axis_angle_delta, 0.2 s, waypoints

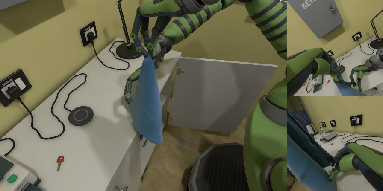R 599 146 883, -39 60 -69, 84 54 0, 25, tips 15 21 147, 23 61 143, 6 61 143. L 564 166 1131, 18 0 -98, -98 -1 -18, 0, tips 11 -30 146, 24 -40 143, 5 -46 145. Camera 412 539 1379, 29 -63 -72, -91 -41 0

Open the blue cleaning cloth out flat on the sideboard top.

right position: 0.9 0.7 0.0; gripper: 2.5; thumb: 0.0 0.0 0.0; index: 0.0 0.0 0.0; middle: 0.0 -0.1 0.0
left position: 0.0 0.0 0.0; thumb: 0.5 -3.6 -0.6; index: -0.7 1.7 -1.1; middle: 0.0 1.4 -0.7
